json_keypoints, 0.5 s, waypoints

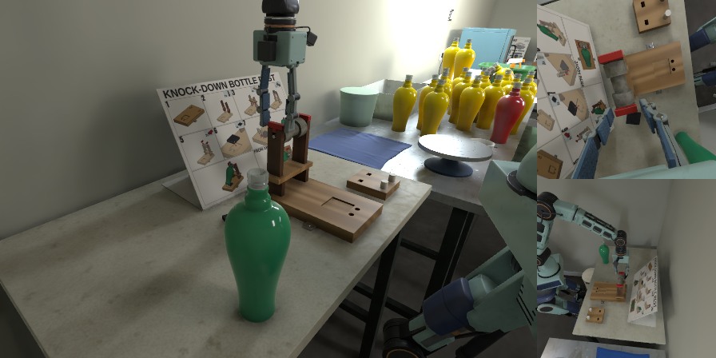R 506 -190 213, 0 0 -100, -91 42 0, 58. Base. Camera 346 504 420, 22 -87 -45, -97 -26 2
{"arm": {"points": [506.1, -189.9, 333.3, 541.3, -205.7, 213.2, 470.6, -173.3, 213.4]}, "base": [0.0, 0.0, 0.000]}

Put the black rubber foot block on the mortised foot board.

{"arm": {"points": [509.2, -181.9, 355.5, 552.2, -202.7, 235.5, 466.2, -160.5, 235.5]}, "base": [-0.1, 0.0, 0.000]}
